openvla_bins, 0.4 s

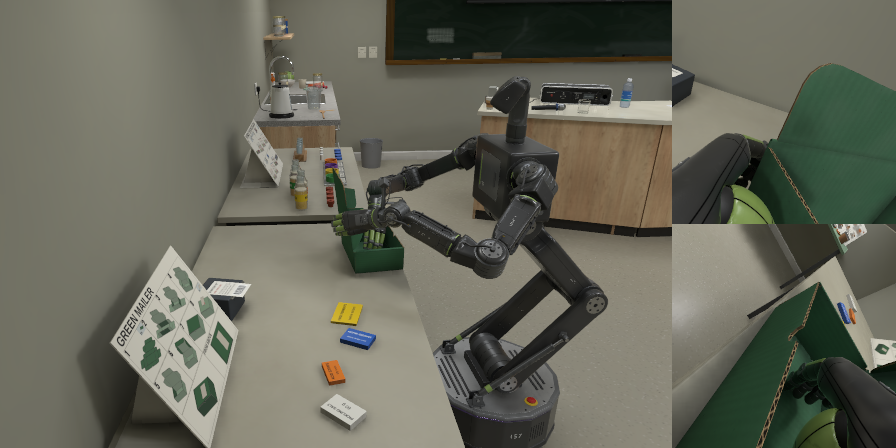R 129 87 1883, -30 91 29, 16 35 -92, 89, tips 15 -6 124, 21 99 125, 4 99 125, -12 99 121, -27 98 106. L 41 -12 1716, -19 11 98, 98 -9 20, 89, tips 15 15 121, 21 -89 126, 4 -89 126, -13 -90 122, -27 -92 108. Base. Camera 1610, -1 -93 -38

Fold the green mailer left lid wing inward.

128 128 128 128 128 128 198 128 128 128 128 128 128 128 128 128 128 128 128 128 128 128 160 133 112 128 128 128 201 126 118 130 128 128 128 128 128 128 128 128 128 128 128 128 128 128 128
